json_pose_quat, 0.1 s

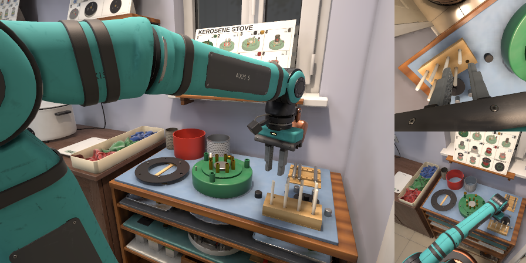R 470 -81 160, 0 1 -100, 15 99 1, 26. Camera -87 -268 449, 73 61 -31, 63 -78 -3
{"arm": {"position": [0.470, -0.081, 0.160], "rotation": [0.001, 0.077, 0.997, 0.004], "gripper": 0.026}}

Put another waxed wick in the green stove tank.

{"arm": {"position": [0.470, -0.080, 0.154], "rotation": [0.001, 0.076, 0.997, 0.002]}}
